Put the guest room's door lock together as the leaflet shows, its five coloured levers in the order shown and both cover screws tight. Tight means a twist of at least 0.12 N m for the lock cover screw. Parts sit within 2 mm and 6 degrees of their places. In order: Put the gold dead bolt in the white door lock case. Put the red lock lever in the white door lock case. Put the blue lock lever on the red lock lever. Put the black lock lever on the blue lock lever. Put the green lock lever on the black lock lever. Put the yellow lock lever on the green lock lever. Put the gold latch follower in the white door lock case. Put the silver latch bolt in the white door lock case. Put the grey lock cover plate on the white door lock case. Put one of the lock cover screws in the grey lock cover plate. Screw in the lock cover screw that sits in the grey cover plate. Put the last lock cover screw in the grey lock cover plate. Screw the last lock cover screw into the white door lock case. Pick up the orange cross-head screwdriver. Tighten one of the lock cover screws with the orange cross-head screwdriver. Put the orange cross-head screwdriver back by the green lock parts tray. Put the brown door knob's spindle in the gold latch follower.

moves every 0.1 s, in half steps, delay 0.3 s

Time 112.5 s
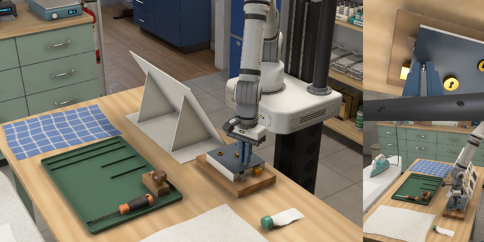C529 R546714583500600500421500562008e558577631

R500504500
R500504500
R500504500
R500504500
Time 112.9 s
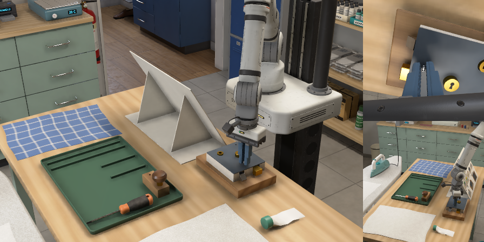C529 R546715583500600500421500562008e558577631

R500504500
R500504500
R500504500501500502500
R500506500
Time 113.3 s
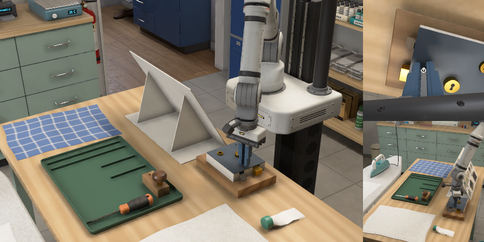C529 R546716583500600500421500562008e558578630

hold
R500504500
hold
hold
